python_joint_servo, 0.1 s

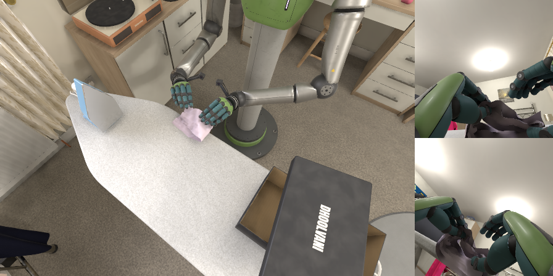R joints -2 7 -2 91 131 -47 -116, 530 -98 919, 70 67 -24, 18 16 97, 46, tips 15 14 125, 21 75 125, 4 75 126, -13 76 122, -28 77 109. L joints 25 16 -73 83 -99 -69 142, 548 -28 933, 93 -35 -8, -20 -29 -94, 0, tips 14 -38 125, 20 -50 126, 4 -47 126, -13 -47 122, -28 -49 109. Camera 900 217 1588, -39 -25 -89, -51 86 -2
right.servo_j([-0.041, 0.124, -0.041, 1.591, 2.293, -0.819, -2.021])
right.gripper.move(0.046)
right.move_thumb(0.015, 0.014, 0.125)
right.move_index(0.021, 0.075, 0.125)
right.move_middle(0.004, 0.075, 0.126)
right.move_ring(-0.013, 0.076, 0.122)
right.move_little(-0.028, 0.077, 0.109)
left.servo_j([0.443, 0.285, -1.267, 1.452, -1.733, -1.204, 2.483])
left.gripper.move(0.000)
left.move_thumb(0.014, -0.038, 0.125)
left.move_index(0.020, -0.050, 0.126)
left.move_middle(0.004, -0.047, 0.126)
left.move_ring(-0.013, -0.047, 0.122)
left.move_little(-0.028, -0.049, 0.109)

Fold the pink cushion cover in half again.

right.servo_j([-0.041, 0.121, -0.039, 1.582, 2.294, -0.826, -2.027])
right.gripper.move(0.038)
right.move_thumb(0.015, 0.018, 0.125)
right.move_index(0.021, 0.070, 0.125)
right.move_middle(0.004, 0.070, 0.126)
right.move_ring(-0.013, 0.071, 0.122)
right.move_little(-0.028, 0.072, 0.109)
left.move_thumb(0.017, -0.056, 0.118)
left.move_index(0.020, -0.039, 0.122)
left.move_middle(0.005, -0.043, 0.124)
left.move_ring(-0.013, -0.048, 0.122)
left.move_little(-0.028, -0.050, 0.109)
